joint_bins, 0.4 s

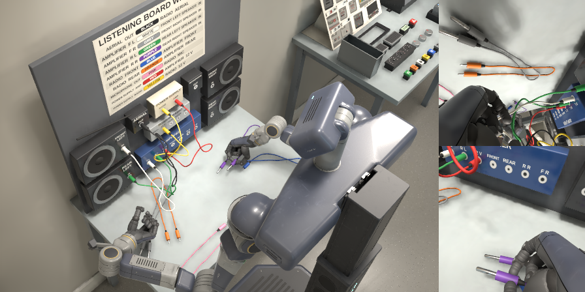R joints 81 23 -91 98 42 -63 15, 448 -138 42, -14 44 -88, 99 9 -11, 1, tips 18 34 107, 19 56 108, 6 45 62, -10 42 56, -22 42 51. L joints 65 26 -33 73 84 -106 105, 467 270 163, 45 -86 25, 12 34 93, 12, tips 18 -28 106, 18 -67 108, 7 -44 74, -10 -40 66, -21 -39 59. Torso joints 571. Base. Camera -272 718 1571, 42 -45 -79, -71 -70 2

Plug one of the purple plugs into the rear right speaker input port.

113 124 151 133 111 109 189 0 128 128 128 128 128 128 128 128 128 128 128 128 128 128 128 128 128 128 128 128 128 128 32 128 128 128 128 128 128 128 128 128 128 128 128 128 128 128 128 128 128 128
